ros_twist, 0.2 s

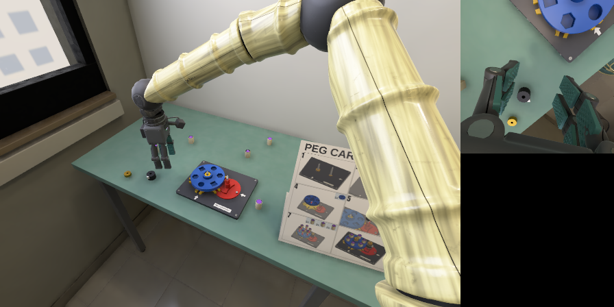R 709 190 113, -1 -1 -100, -100 4 1, 62. Base. Head -3 41. Camera 134 -5 612, 76 -4 -65, -5 -100 0

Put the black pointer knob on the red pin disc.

twist: {linear: {x: 0.031, y: 0.172, z: -0.054}, angular: {x: -0.03, y: 0.01, z: 1.40}}
gripper: {position: 0.062}
cmd_vel: {linear: {x: 0.000, y: 0.000}, angular: {z: 0.00}}
head: {pan: 0.00, tilt: 0.00}
